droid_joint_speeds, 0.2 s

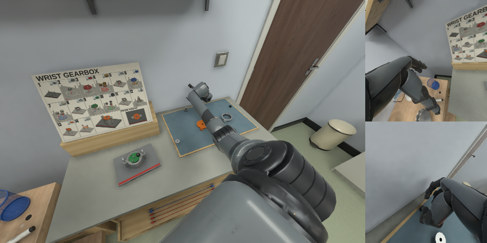R joints 30 34 9 54 -8 -66 79, 624 -642 41, 26 -2 -97, 8 -100 4, 10, tips 17 28 107, 26 65 109, 6 44 74, -13 40 67. L joints 89 87 -48 111 -96 103 -115, 480 218 432, 0 0 -100, -92 -40 0, 96, tips 17 13 122, 29 -106 123, 6 -107 125, -18 -107 121. Torso joints 725. Base. Head -38 45. Camera 114 -51 602, 55 -44 -71, -62 -78 0

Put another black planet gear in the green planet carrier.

[-0.01, -0.04, -0.04, -0.22, -0.05, 0.22, 0.10, 0.88, 0.000, 0.000, 0.000, 0.000, 0.000, 0.000, 0.000, 0.000, 0.000, 0.000, 0.000, 0.000, 0.00, 0.00, 0.00, 0.01, 0.00, 0.00, 0.00, 0.00, 0.000, 0.000, 0.000, 0.000, 0.000, 0.000, 0.000, 0.000, 0.000, 0.000, 0.000, 0.000, 0.000, 0.000, 0.000, 0.00, 0.00, 0.00]
